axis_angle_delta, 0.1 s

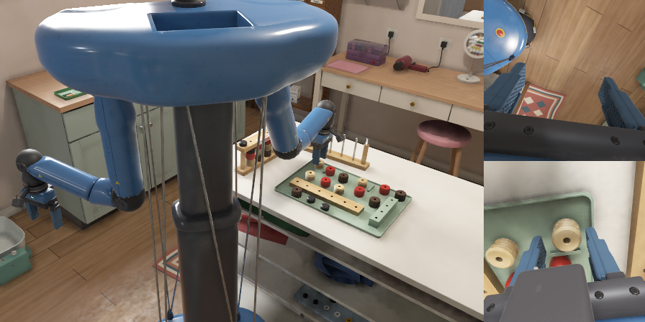R 399 -572 849, 0 0 -100, 62 -78 0, 54. L 220 472 864, 0 0 -100, 64 77 0, 94. Base. Camera -1007 152 1768, 82 -23 -52, -26 -97 2

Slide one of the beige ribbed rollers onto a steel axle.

right position: 0.0 -0.1 -1.2; gripper: 5.4
left position: 0.0 0.0 0.0
base: 0.0 0.0 0.0
